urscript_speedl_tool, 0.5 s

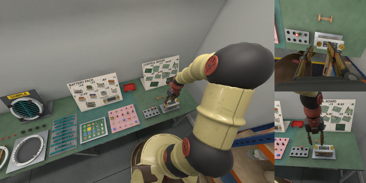R 273 768 418, 0 100 0, 87 0 49, 55. Base. Camera 934, 0 83 56, 100 0 0

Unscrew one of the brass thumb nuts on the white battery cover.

speedl(in_tool([-0.007, -0.004, 0.015, 0.00, 0.00, 0.70]), a=5)
rq_move(163)
set_base([0.000, 0.000, 0.000])
